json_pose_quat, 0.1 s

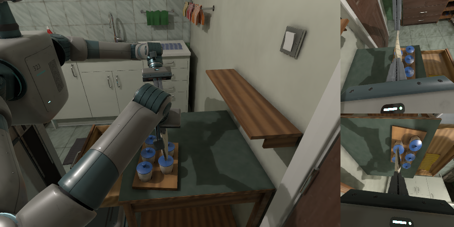R 555 -187 1027, 7 61 -79, -99 12 0, 2. L 555 -6 1028, 7 -69 -72, -99 -10 0, 2. Base. Camera 554 -711 1437, 5 84 -54, 100 -7 -2
{"right": {"position": [0.555, -0.187, 1.027], "rotation": [0.244, -0.628, 0.706, 0.217], "gripper": 0.002}, "left": {"position": [0.555, -0.006, 1.028], "rotation": [0.252, 0.689, -0.620, 0.279], "gripper": 0.002}, "base": [0.000, 0.000, 0.000]}

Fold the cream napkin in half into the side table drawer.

{"right": {"position": [0.553, -0.187, 1.028], "rotation": [0.246, -0.628, 0.706, 0.216], "gripper": 0.000}, "left": {"position": [0.552, -0.006, 1.029], "rotation": [0.251, 0.689, -0.620, 0.280], "gripper": 0.000}, "base": [-0.050, 0.000, -0.002]}
